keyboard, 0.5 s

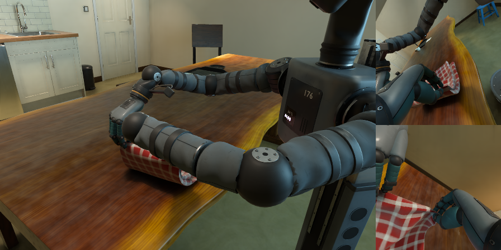R -178 383 665, -6 100 -7, -68 -9 -72, 1, tips 16 41 123, 22 57 126, 4 55 125, -13 51 122, -27 52 110. L -29 382 574, 8 97 23, -31 24 -92, 0, tips 15 -42 122, 21 -57 125, 4 -57 125, -13 -54 122, -27 -54 109. Camera 1277, 1 43 90, 100 -3 0

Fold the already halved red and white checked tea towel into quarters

R> a43 f68 s70 e3 x1 L> a43 f68 s70 k7 q3 j2 x1
